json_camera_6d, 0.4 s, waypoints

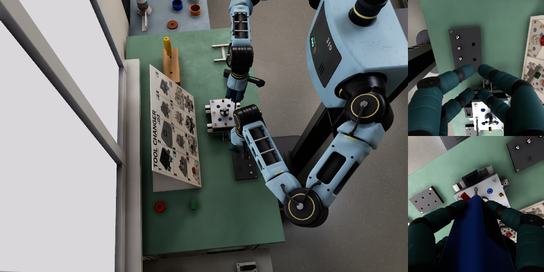R 121 -159 1213, 2 40 92, -37 86 -36, 19, tips 20 -17 129, 19 18 130, -19 17 130, -19 -17 130. L 132 38 1156, 2 41 91, -100 2 2, 3, tips 19 10 131, 19 -10 131, -19 -9 131, -19 10 131. Base. Camera 2106, -2 -41 -91
{"right": {"position": [0.121, -0.159, 1.213], "rotation": [0.930, 0.328, -0.166, -0.366, 0.857, -0.361], "gripper": 0.019, "thumb": [0.020, -0.017, 0.129], "index": [0.019, 0.018, 0.130], "middle": [-0.019, 0.017, 0.130], "ring": [-0.019, -0.017, 0.130]}, "left": {"position": [0.132, 0.038, 1.156], "rotation": [0.011, 0.910, -0.415, -1.000, 0.020, 0.015], "gripper": 0.003, "thumb": [0.019, 0.010, 0.131], "index": [0.019, -0.010, 0.131], "middle": [-0.019, -0.009, 0.131], "ring": [-0.019, 0.010, 0.131]}, "base": [0.000, 0.000, 0.000]}

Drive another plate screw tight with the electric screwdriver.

{"right": {"position": [0.122, -0.158, 1.217], "rotation": [0.930, 0.328, -0.166, -0.367, 0.857, -0.361], "gripper": 0.004, "thumb": [0.018, 0.009, 0.116], "index": [0.019, -0.021, 0.105], "middle": [-0.019, -0.021, 0.105], "ring": [-0.017, 0.022, 0.104]}, "left": {"position": [0.132, 0.038, 1.156], "rotation": [0.011, 0.910, -0.415, -1.000, 0.020, 0.016], "gripper": 0.003, "thumb": [0.019, 0.010, 0.130], "index": [0.019, -0.009, 0.131], "middle": [-0.019, -0.009, 0.131], "ring": [-0.019, 0.010, 0.131]}, "base": [0.000, 0.000, 0.000]}
